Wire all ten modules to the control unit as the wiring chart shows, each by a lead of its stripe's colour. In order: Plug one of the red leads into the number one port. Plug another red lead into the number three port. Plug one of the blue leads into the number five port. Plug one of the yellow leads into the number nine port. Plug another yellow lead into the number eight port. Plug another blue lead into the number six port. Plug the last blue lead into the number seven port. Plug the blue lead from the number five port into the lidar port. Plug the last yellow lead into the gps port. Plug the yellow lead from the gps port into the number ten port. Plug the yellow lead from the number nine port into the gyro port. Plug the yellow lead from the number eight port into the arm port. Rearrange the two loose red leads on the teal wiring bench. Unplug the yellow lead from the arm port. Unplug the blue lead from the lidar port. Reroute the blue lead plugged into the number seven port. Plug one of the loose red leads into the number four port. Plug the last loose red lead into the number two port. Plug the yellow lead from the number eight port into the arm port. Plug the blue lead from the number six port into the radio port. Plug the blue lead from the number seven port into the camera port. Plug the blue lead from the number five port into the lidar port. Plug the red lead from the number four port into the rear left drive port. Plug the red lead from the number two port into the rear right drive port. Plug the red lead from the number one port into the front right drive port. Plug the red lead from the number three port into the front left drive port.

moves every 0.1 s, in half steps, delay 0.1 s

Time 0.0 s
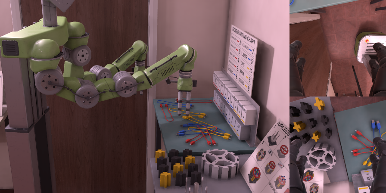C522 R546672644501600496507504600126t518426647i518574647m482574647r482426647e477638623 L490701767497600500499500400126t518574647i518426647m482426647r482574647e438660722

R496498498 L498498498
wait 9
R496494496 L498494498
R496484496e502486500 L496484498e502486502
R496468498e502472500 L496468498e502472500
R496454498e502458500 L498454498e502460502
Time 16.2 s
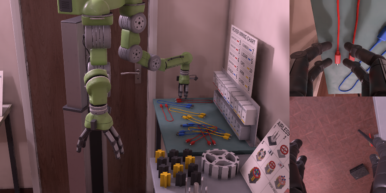C522 R459666532496600500597504475126t518426647i518574647m482574647r482426647e452633604 L561729810494600500512501401021t518519646i518482647m482482647r482518647e508653764

hold
L498502502
L498504500
L498504500
L498506500
L498508502
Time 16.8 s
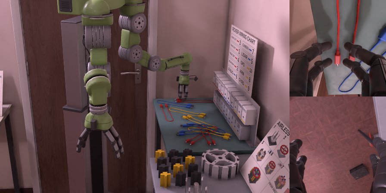C522 R459666532496600500597504475126t518426647i518574647m482574647r482426647e452633604 L561730810494600500512501401021t518519646i518482647m482482647r482518647e508653764

L498510502
L500510500
L500508500
L498508500
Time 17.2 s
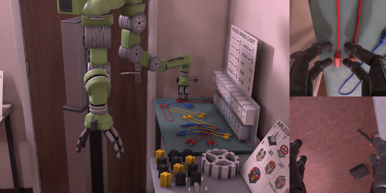C522 R459666532496600500597504475126t518426647i518574647m482574647r482426647e452633604 L562732810494600500512501401021t518519646i518482647m482482647r482518647e508654765

L498506502
L498506502
hold
L498502500
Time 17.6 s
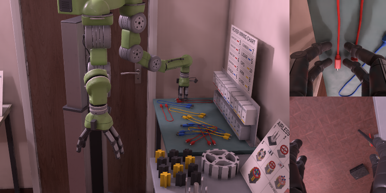C522 R459666532496600500597504475126t518426647i518574647m482574647r482426647e452633604 L561734811494600500512501401021t518519646i518482647m482482647r482518647e508654765

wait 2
L498504500
L496506500500502498500
L496506498500502496500
L496508498500500496500r500503501
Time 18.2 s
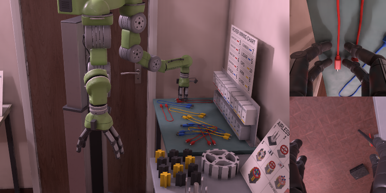C522 R459666532496600500597504475126t518426647i518574647m482574647r482426647e452633604 L561734810495600500511501401021t518519646i518482647m482482647r482516646e508655764

L498506500e496510496
hold
hold
hold
